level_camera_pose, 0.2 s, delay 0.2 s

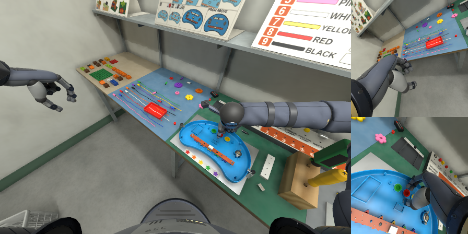R 218 487 324, -8 99 -12, 65 14 75, 30, tips 15 24 125, 24 70 125, 6 69 125, -10 40 64, -22 40 57. L -361 264 293, 0 100 0, -25 0 -97, 31, tips 15 -23 125, 24 -69 126, 6 -70 126, -10 -41 65, -22 -39 59. Base. Head 0 49. Camera 533, 0 75 66, 100 0 0
R555622331492599488565514575030t500500500i500500500m500500500r500500500l500500500 L410566323500600500475500403031t500500500i500500500m500500500r500500500l500500500 B500500500 E500500

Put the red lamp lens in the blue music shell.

R554620331492599488565514575031m500502500r500500502l500500501 Lr500500499 E500499
